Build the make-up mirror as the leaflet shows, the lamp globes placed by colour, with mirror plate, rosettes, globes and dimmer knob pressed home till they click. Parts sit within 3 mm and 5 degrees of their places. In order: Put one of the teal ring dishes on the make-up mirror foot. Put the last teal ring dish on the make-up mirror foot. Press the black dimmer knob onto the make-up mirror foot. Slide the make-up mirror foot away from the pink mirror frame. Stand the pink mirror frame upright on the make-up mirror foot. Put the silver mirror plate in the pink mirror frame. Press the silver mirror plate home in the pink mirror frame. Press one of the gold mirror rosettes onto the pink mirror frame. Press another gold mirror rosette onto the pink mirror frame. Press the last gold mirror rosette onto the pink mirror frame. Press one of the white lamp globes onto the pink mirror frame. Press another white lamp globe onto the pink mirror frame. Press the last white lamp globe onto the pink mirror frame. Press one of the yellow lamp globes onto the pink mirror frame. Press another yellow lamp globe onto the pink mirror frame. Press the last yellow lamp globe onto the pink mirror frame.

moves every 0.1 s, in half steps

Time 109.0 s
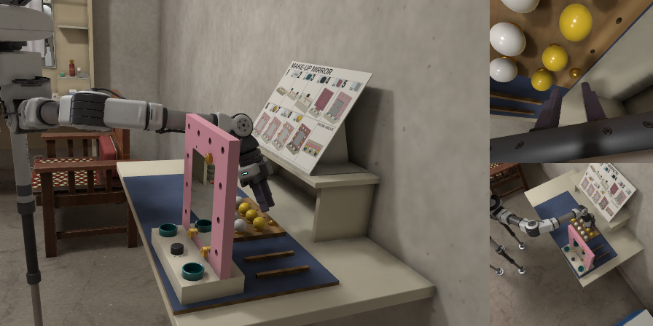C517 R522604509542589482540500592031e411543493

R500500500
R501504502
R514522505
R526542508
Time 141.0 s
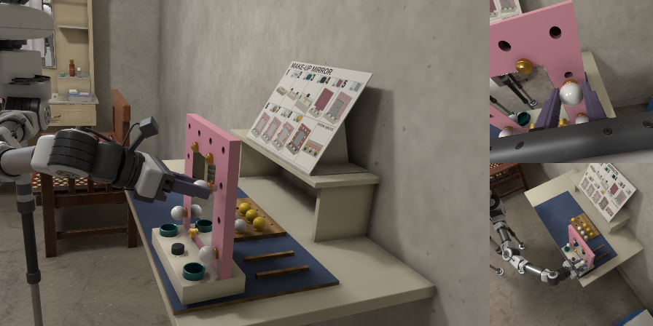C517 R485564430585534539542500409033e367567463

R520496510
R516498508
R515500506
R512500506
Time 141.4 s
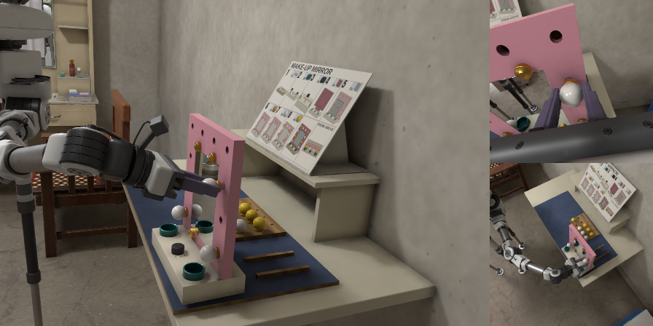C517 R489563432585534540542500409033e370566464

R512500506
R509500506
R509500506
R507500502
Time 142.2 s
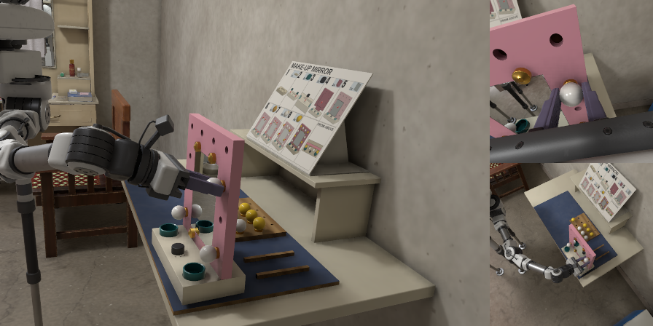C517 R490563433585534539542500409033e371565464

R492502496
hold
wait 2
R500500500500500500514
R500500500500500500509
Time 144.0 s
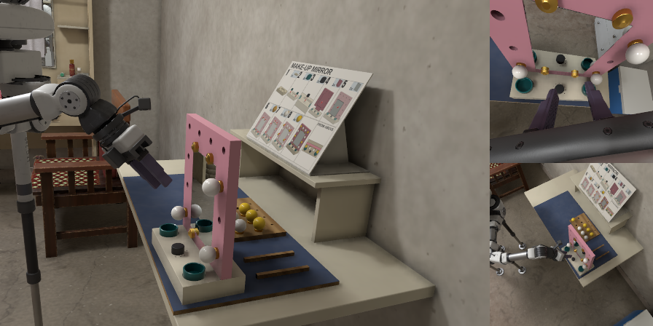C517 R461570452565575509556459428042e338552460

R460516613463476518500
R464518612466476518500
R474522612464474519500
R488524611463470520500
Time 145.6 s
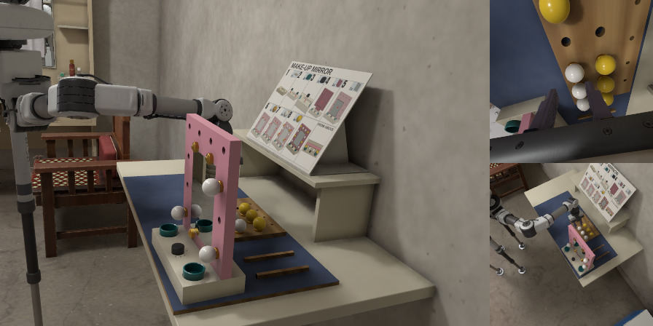C517 R492601518514594469593498537042e405535489

R518524501496492505500
hold
R502502499
hold
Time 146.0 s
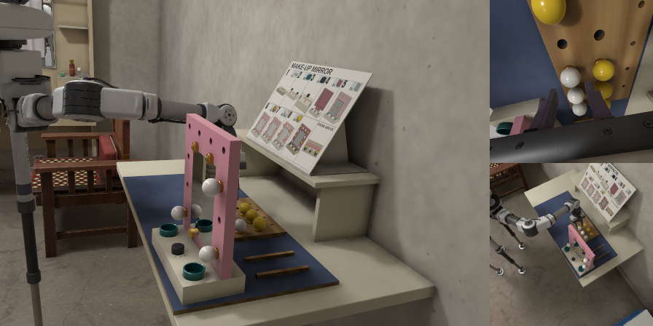C517 R493604517513594468592500539042e408537491

hold
R500520500
R501540502
R503546500
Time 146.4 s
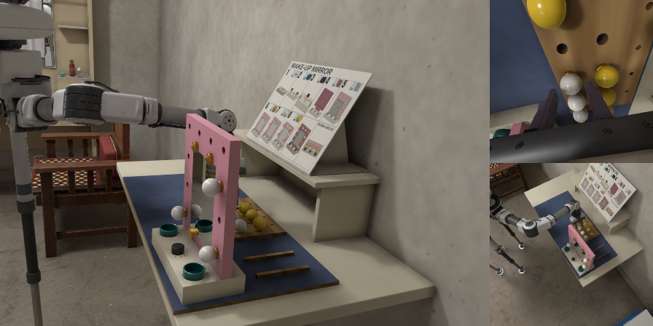C517 R493609517513594469592500539042e408539490

R502536499500500500483
R500520500
hold
hold
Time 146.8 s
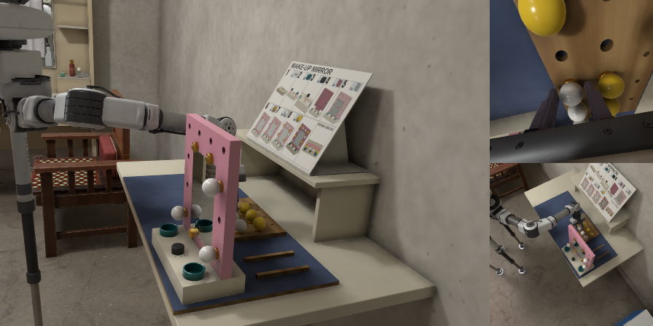C517 R493613517513594468592500539034e409542490

hold
hold
R500496500
R500476500502502499500
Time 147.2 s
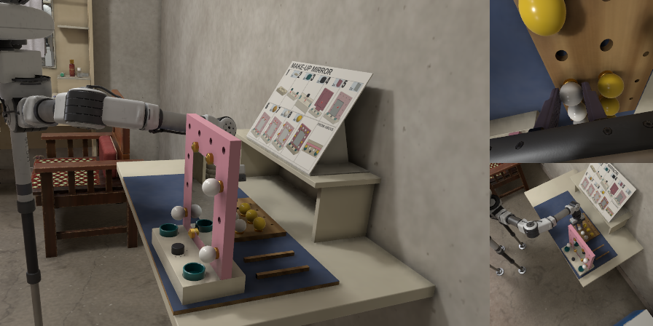C517 R493612517513594469592500539033e409541490

R499454498504506495500
R488432494511518482500
R476420488522530469500
R456420481531538462500
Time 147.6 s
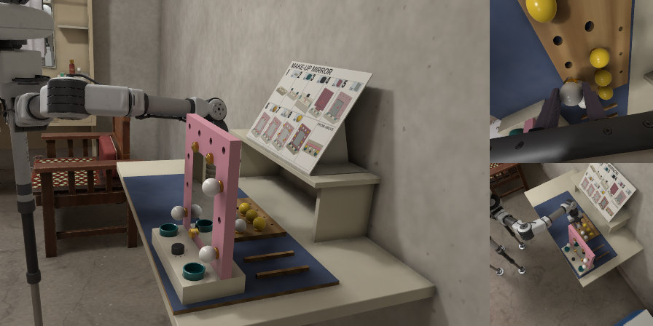C517 R490597516525594476595481523033e401535485

R436426475536540461500e383484421
R425436466538540461500e363502418
R419442456541540464500e354518425
R421448442545538466500
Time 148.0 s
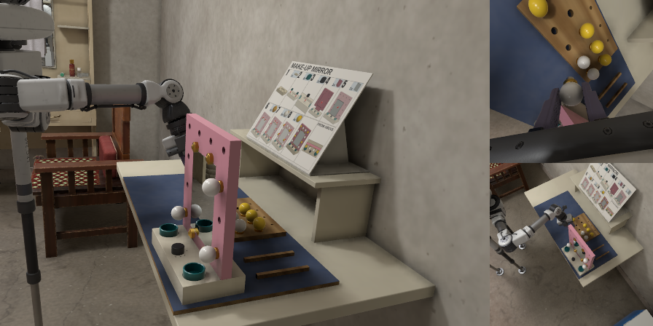C517 R474584508546589491587454486033e374535468

R424452432546534468500
R431456424548532471500
R437458420550530473500
R450460420554528475500
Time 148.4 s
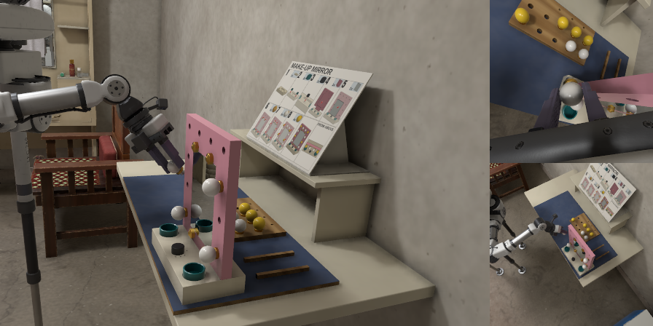C517 R460574492564577508569448450033e342548460

R461460424558526474500
R477466432559524476500
R490472440560520477500
R502476453561518482500
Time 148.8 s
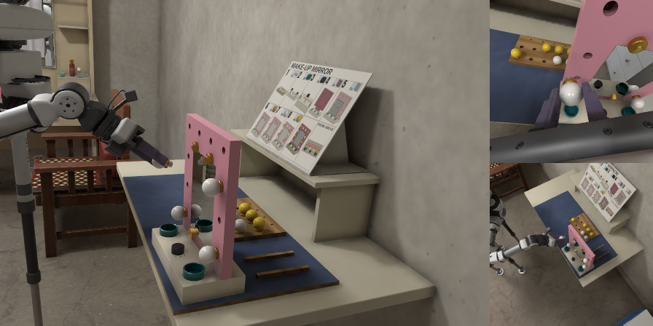C517 R455567478578556526550467420033e326567461

R513480468561514484500
R524484485555510486500
R529488498547508490500
R530492507532504493500
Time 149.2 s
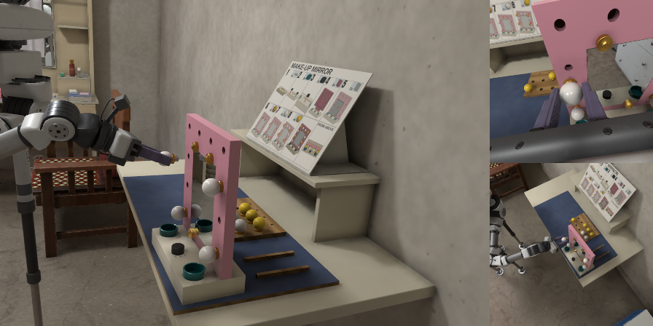C517 R460564476585537538542495410033e329580463

R526496511518502497500
R515498506507500500500
R505498504503500500500
hold
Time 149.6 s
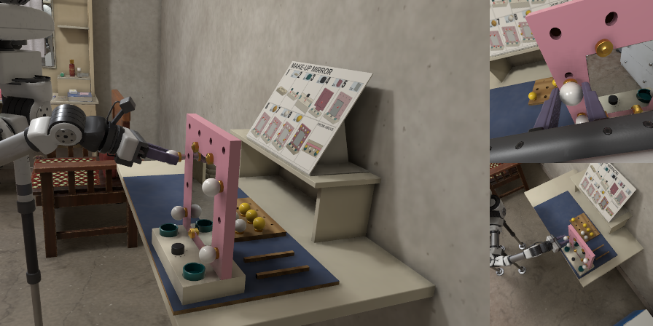C517 R463563477585534540542500409033e332582463

hold
R507500502
R512500506
R516500508
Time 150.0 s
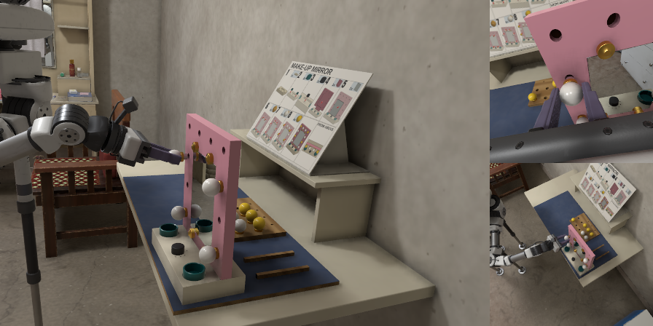C517 R464563478585534540542500409033e333582463

R515500506
R513500508
R512500506
R512500506
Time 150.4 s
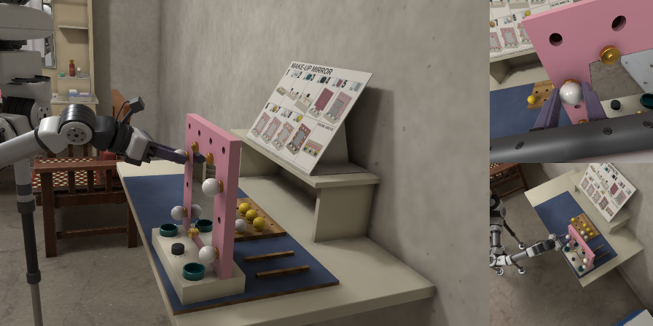C517 R467563479585534540542500409033e335581462

R511500504
R508500504
R508502504
hold
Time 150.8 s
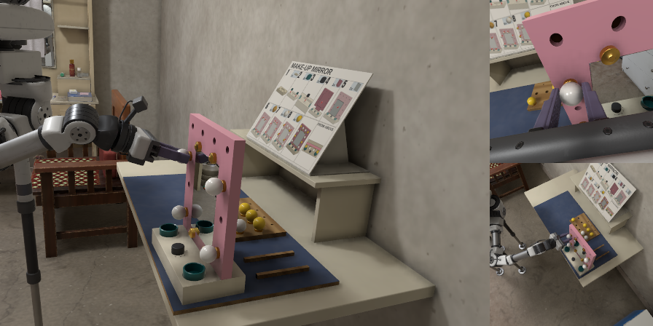C517 R468563480585534540542500409033e336580462

hold
R497502500
R492504496
R492504496
R496502498500500500500
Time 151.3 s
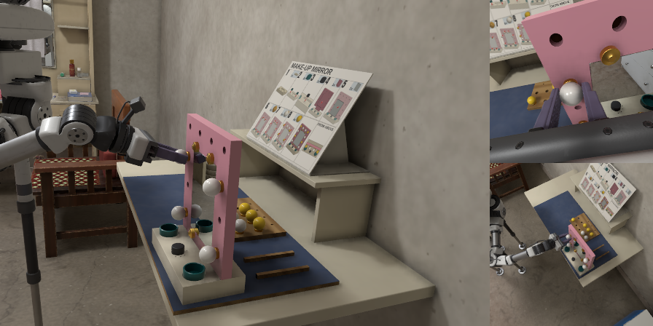C517 R467563479585534540542500409033e335581462

hold
hold
R500502500500500500515
R500502500500500500509
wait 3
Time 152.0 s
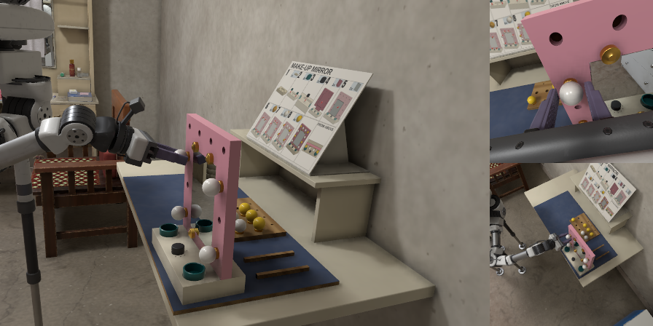C517 R467564479585534540542500409042e335581463

hold
R489498496498500501500
R472500486496500501500
R458504481485500504500
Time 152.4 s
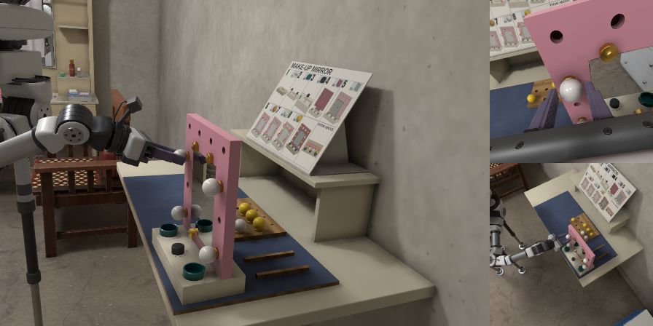C517 R465564478585535539542499409042e333581463

R454510485467500510500
R455518496450500517500
R456528511441498522500
R461536524436494525500
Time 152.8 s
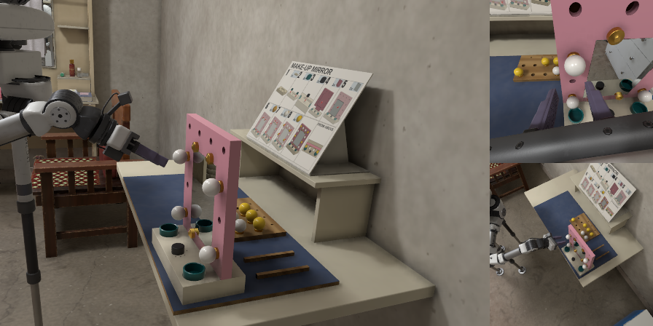C517 R455567477580554525544475414042e324571462

R470542540436490528500
R486544551437484530500
R508544557440478530500
R531540562442472529500
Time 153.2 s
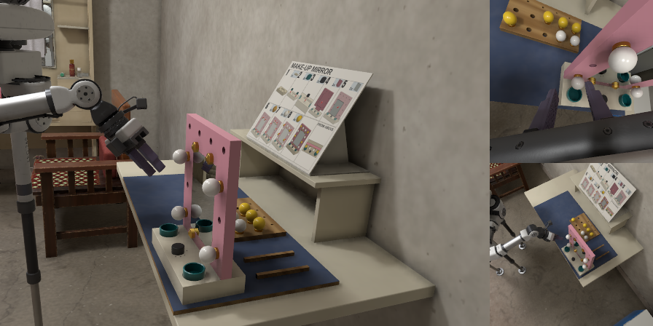C517 R452576487565576503560451437042e329551461

R555534564443468528500
R574532565449462528500
R586534561452458529500
R590536553454458532500
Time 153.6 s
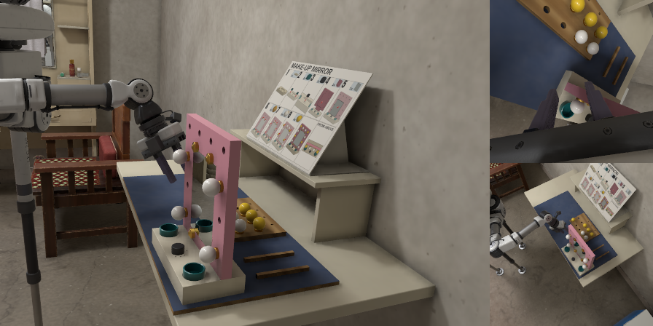C517 R467584500549586487583449477042e358534464

R592540546455458534500
R592544533458458537500
R593548518460460540500
R585550506466464541500
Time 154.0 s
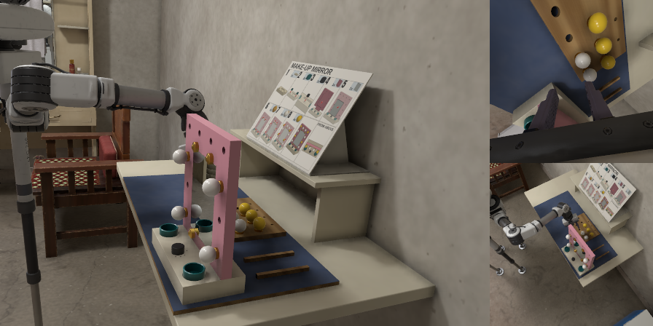C517 R486593507531590471595473518042e390530478

R572554499473468538500
R552550493480476530500
R532540493489484518500
R516526495494492509500
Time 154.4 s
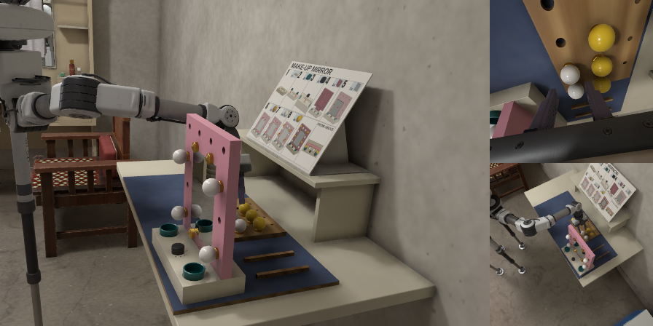C517 R498603506517591462593498537042e407535491

R506512495
R502504499
hold
hold
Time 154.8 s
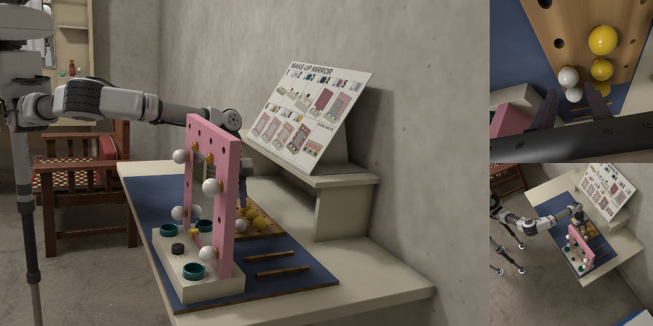C517 R499604506516591461592500538042e408536491

R499518498
R498536497
R498542497
R498534497500498500483
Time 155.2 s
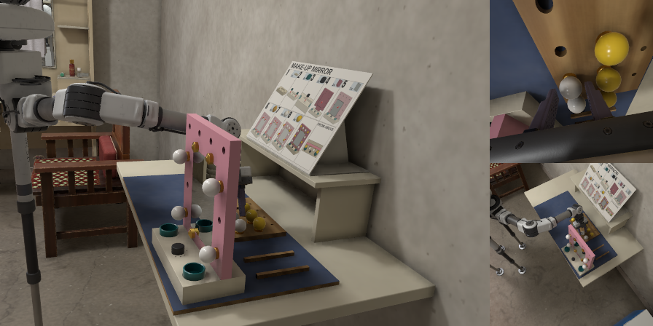C517 R498611505516591461592500538042e408539491

R499520498
R500508500500500500500
hold
R500500500
hold
R500496500
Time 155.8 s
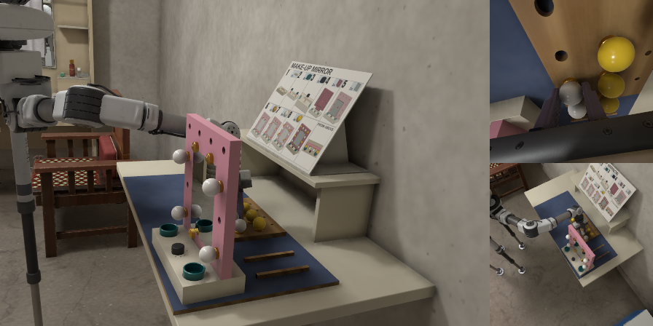C517 R498613505517591461592500539033e409540490

R500476500
R496448498504504495500
R479422498511514484500
R456408501518522474500
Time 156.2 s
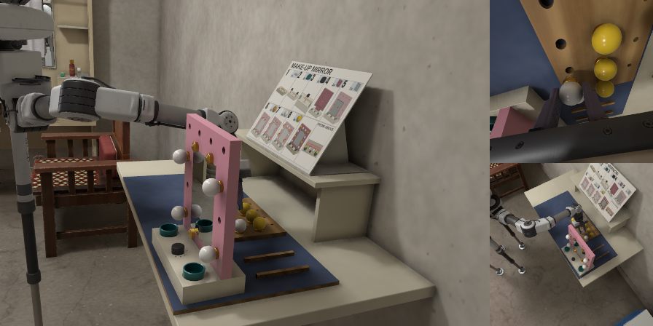C517 R497603505520591463594494535033e405535488

R429412498523526470500e404458435
R410424493526528471500e388492421
R401434482528530471500e376510421
R397442470530530473500e364506432
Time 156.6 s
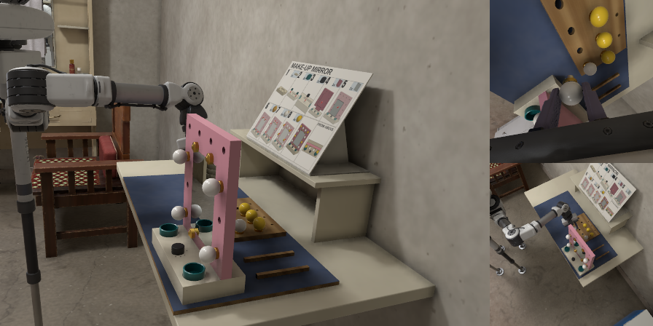C517 R479586504534590474594468513033e382531473

R396446455529528476500e354510442
R399450446528526477500
R406456431530526477500
R419458418533526478500
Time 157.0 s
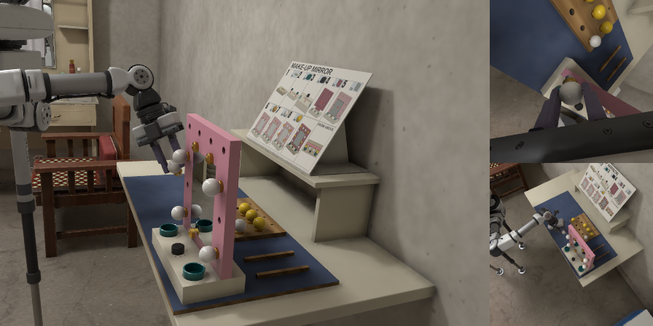C517 R458575493546587484587452486033e350535463

R443454408542528476500
R470450400550532473500
R502450399556532471500
R526450401558530471500
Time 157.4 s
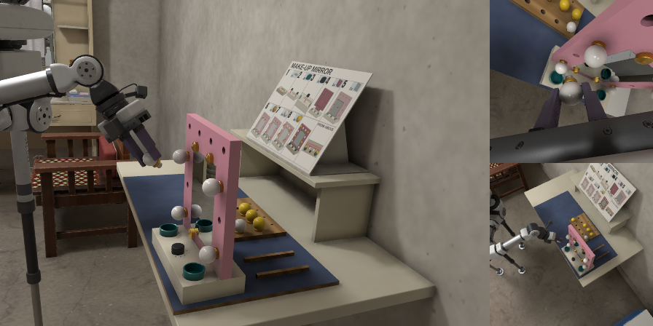C517 R451565473561579502570448451033e331549461

R545448406561526474500
R557448410563524478500
R564450415566522481500
R567454422564518482500
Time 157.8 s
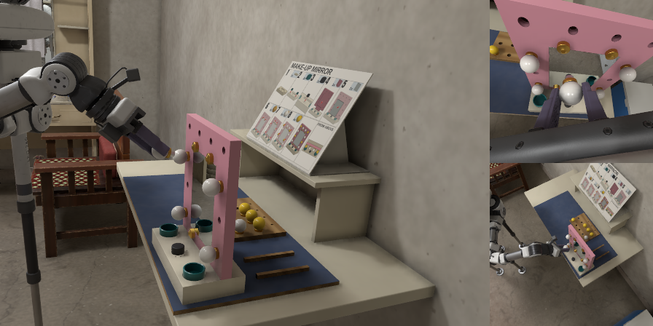C517 R462554453575562523551469420033e339558460

R564460442559514486500
R560468463550510490500
R549480486535508494500
R537492502520504497500
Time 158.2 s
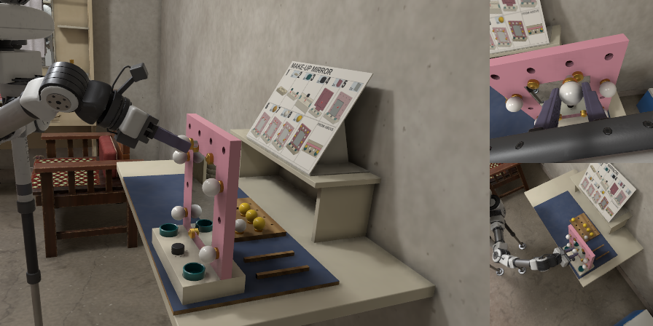C517 R474547444581545537543497410033e354561460

R519496506509502498500
hold
hold
R500500500
